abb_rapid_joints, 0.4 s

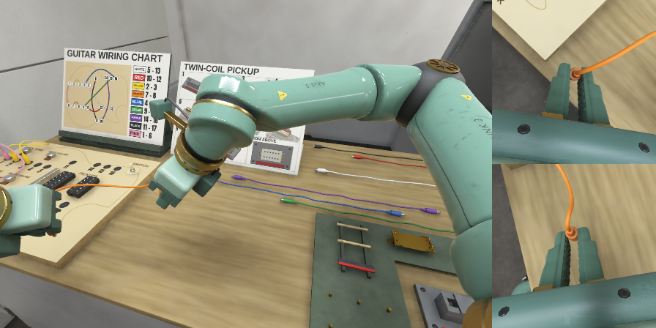R joints 119 49 -96 125 -123 75 -154, 509 -118 142, 48 33 -82, 57 -82 0, 10. L joints 115 30 -94 113 95 -88 95, 552 56 140, 55 -18 -82, -31 -95 0, 10. Torso joints 249. Base. Head -35 34. Camera 176 -51 422, 68 -47 -56, -57 -82 0
T_ROB_R: MoveAbsJ [118.5,48.8,-96.0,125.1,-123.3,75.0,-154.0], vmax, fine, tool0;
T_ROB_R: g_MoveTo 10.1;
T_ROB_L: MoveAbsJ [115.3,30.3,-93.8,112.6,95.2,-87.9,94.7], vmax, fine, tool0;
T_ROB_L: g_MoveTo 10.2;
Set_torso [248.9];
Set_base [0.0,0.0,0.0];
Set_head [-35.0,34.0];

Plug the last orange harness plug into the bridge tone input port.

T_ROB_R: MoveAbsJ [118.5,48.7,-96.1,124.9,-123.2,74.9,-154.1], vmax, fine, tool0;
T_ROB_R: g_MoveTo 0.3;
T_ROB_L: MoveAbsJ [115.2,30.3,-93.8,112.4,95.2,-87.8,94.4], vmax, fine, tool0;
T_ROB_L: g_MoveTo 0.2;
Set_base [24.8,51.2,-2.7];
